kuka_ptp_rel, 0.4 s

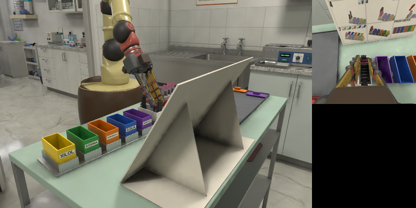R joints 57 -5 38 106 59 21 -84, 415 -441 970, 52 -25 -82, -43 -90 0, 27. Torso joints 159. Base. Camera 654 -1190 1226, -28 90 -32, 95 30 0

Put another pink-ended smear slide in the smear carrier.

PTP_REL {A1 0.08, A2 -0.06, A3 0.05, A4 0.01, A5 0.04, A6 0.04, A7 -0.10}
GRIP(36.3)
